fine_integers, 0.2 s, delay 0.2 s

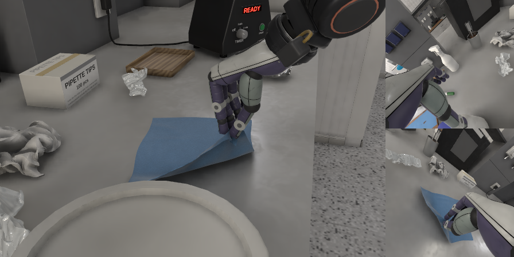R 407 -527 86, 3 -1 -100, 95 -30 4, 0, tips 15 43 124, 21 58 122, 3 51 124, -13 48 119, -28 50 106. L 565 -95 227, 0 0 -100, -100 0 0, 93, tips 15 10 122, 21 -103 119, 4 -105 123, -13 -106 119, -28 -102 98. Camera 320 -94 326, 28 -83 -48, -95 -31 -2
40749,-52660,8622,25085,18390,315,0,1549,4256,12351,2126,5756,12175,347,5058,12428,-1251,4754,11908,-2805,5008,10604,56546,-9479,22665,22213,-22208,-12,9310,1502,969,12203,2124,-10343,11905,399,-10496,12289,-1253,-10558,11938,-2835,-10153,9840

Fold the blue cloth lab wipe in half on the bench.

41078,-57334,10086,23381,20491,406,0,1511,4742,12195,2128,5367,12102,405,4760,12299,-1247,4813,11893,-2795,5041,10608,56558,-9468,22649,22209,-22210,-9,9310,1502,969,12203,2124,-10343,11904,399,-10496,12289,-1253,-10558,11938,-2836,-10153,9840
